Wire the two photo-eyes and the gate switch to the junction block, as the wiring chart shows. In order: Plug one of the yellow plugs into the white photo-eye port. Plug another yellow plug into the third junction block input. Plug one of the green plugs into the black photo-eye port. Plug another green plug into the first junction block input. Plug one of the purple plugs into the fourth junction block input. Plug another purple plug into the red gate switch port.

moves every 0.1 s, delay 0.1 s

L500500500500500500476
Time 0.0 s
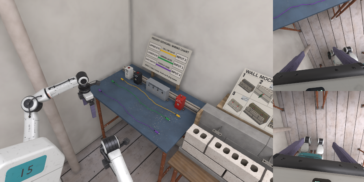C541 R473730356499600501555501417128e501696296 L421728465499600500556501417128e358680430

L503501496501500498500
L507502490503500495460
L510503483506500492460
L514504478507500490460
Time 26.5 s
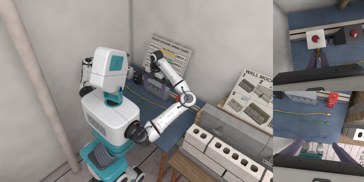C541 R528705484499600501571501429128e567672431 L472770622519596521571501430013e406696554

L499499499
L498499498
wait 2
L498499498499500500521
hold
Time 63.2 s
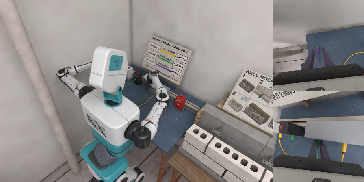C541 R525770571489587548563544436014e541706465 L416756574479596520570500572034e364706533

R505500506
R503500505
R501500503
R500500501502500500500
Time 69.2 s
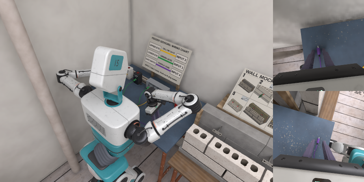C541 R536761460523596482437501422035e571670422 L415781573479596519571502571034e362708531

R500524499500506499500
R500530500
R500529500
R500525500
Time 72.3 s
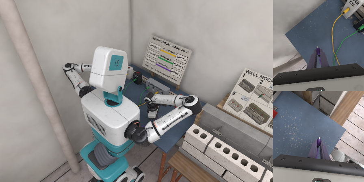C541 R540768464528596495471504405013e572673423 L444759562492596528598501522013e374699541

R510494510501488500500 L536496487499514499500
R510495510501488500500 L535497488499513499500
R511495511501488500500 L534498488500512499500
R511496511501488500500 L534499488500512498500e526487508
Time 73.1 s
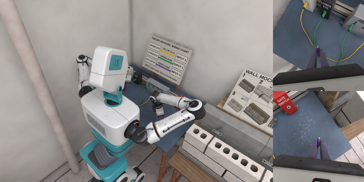C541 R548764472529596507505506400013e575674415 L473757553504596527599500486013e399687551

R510500512501488500500 L535499489500512498500
R511500514501488500500 L535499489500512498500
R512501515502489501500 L536500488499511499500e529493501
R512501516502489501500 L536500489499511499500
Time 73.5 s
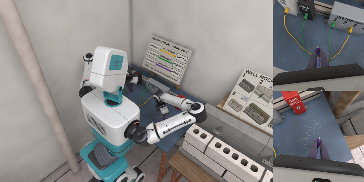C541 R554764478526596514525507404013e577676412 L490757547511596526594498466013e412685553

R512501517502488500500e502503496 L535499490500512498500
R513501518502488500500 L535500491500511498500
R513501518502488500500 L535501491500510499500
R514501518501488501500 L535503490500509499500
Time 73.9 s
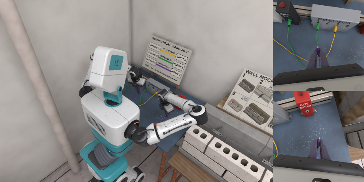C541 R559765485522595520540510409013e578678410 L504757544516596523588497452013e425683553

R514501519501488501500 L535504490500508499500
R513502520502489500500 L535507491500508499500e530501494
R513502521502490500500 L535509492500508499500
R513503521501491500500 L534511493500507500500
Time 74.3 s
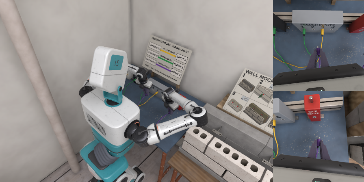C541 R566766494517595526557512419013e579681410 L522760539519596521580497440013e439684551

R514505522501493500500 L533512495500507500500
R514507522501494499500 L532513499500507499500
R514507522501494499500 L531514502500506499500
R514505521501494499500 L528514505500504499500
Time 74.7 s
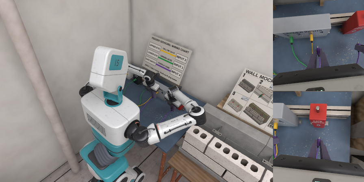C541 R572768504514595528566512426013e580685415 L536765538521596518573496432013e451688548

R514504518500495500500 L524513507500503499500
R511502513 L518508509
R508501509 L511504509
R504500505501500499500 L505501505
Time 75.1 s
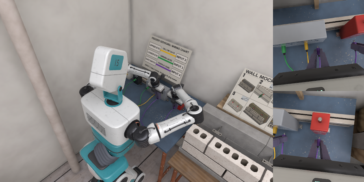C541 R578770511512595529570512430013e579688420 L546770541522596517571496430013e459693544

hold
hold
hold
R501500500 L501499502
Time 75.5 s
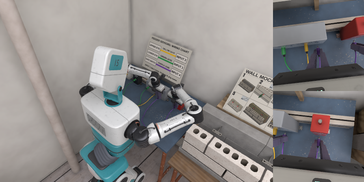C541 R578770512513595530570512430013e579689421 L547770542523596517571496430013e460694544

R502500501499500500500 L502498504
R502500502 L503498504e503496497
R502500503e498497504 L503499503
R503499502 L503499503501500500500
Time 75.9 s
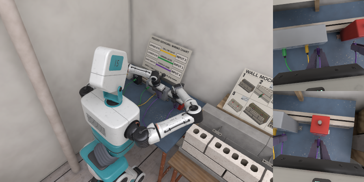C541 R579770512513595529570512430013e578689421 L548770544523596517571496430013e460693544

R502499502 L502499503
L501501502
hold
hold
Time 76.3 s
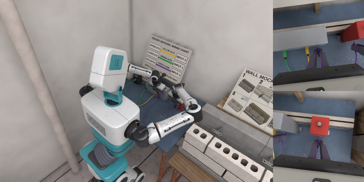C541 R580770513513595529570512430013e578688422 L548769545522596518571497430013e461692543

L501500499
hold
L501501500
L501500501
L503500502
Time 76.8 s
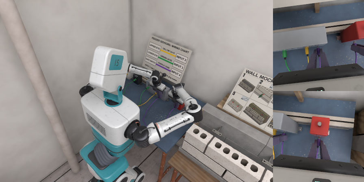C541 R580770513513595529570512430013e578688422 L549770544522596518571497430013e461693543

L504500504
L504500504
R501500501 L505500505
L505500505
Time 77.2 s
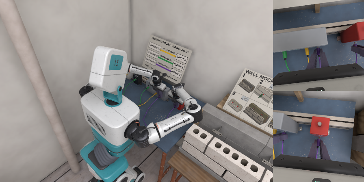C541 R580769513513595529570512430013e578688422 L549770545522596517571497430013e462693542

L506500506
L507500507
L508500508
hold
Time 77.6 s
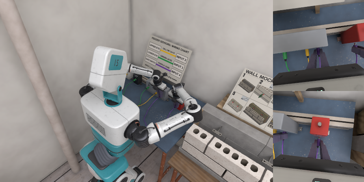C541 R580769513513595529570512430013e578688422 L550769546521596517571497430013e463694542

hold
hold
L504500504
L503500503
L502500502
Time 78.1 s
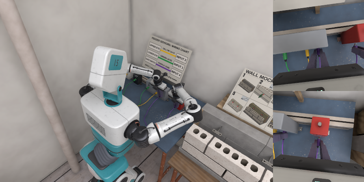C541 R580769513513595529570512430013e578688422 L550769546521596517571497430013e463694542

L501500500
L499500499
L498500497
hold
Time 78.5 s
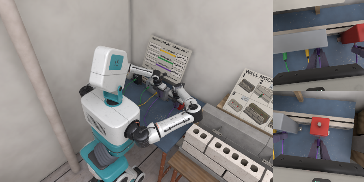C541 R580770513513595529570512430013e578688422 L550770546522596518571497430013e462694542

hold
L498500497499500501515
hold
hold
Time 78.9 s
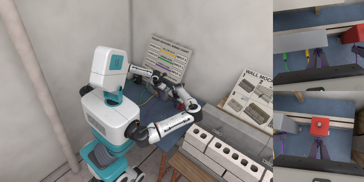C541 R580770513513595529570512430013e578688422 L550770546523596518571496430013e462694543

hold
hold
hold
hold
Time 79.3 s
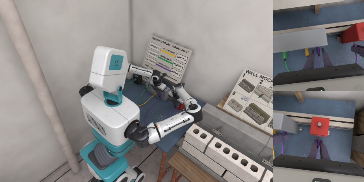C541 R580769513513595529570512430013e578688422 L550770545522596518571497430028e462693543

hold
L499490499
L497479498
L495473496
L492473495
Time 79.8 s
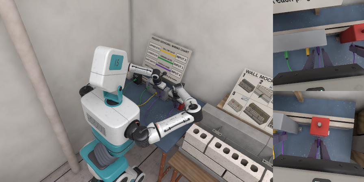C541 R580770513513595529570512430013e578688422 L549765545522596518571496430028e461691543

L488477495
L485481496501500501507
L481483498
L477484500501500501525
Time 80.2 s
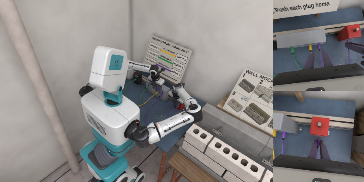C541 R580770513513595529570512430013e578688422 L544755543522596518571497430028e457686544

L472485502e476488507
L469486502500500501540
L465488503500500501521
L461490504500500501521
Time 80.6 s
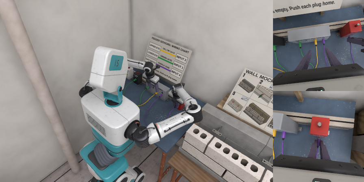C541 R580770513513595529570512430013e578688422 L533748543521596519571499429070e446681547

L457492505500500501500
L455493506501500501518e459496506
L455495506
L457497506500500502519
